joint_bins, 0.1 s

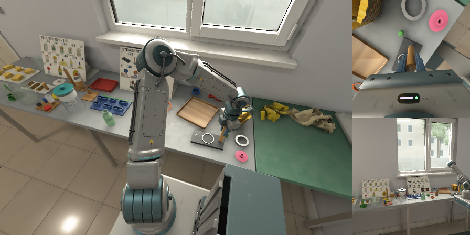R joints 70 48 -62 111 53 56 171, -140 -428 115, 0 0 -100, -52 86 0, 21. Torso joints 500. Base. Head -72 49. Camera -52 75 733, 21 -63 -75, -95 -32 0

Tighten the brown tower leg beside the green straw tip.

128 128 128 128 128 128 128 74 128 128 128 128 128 128
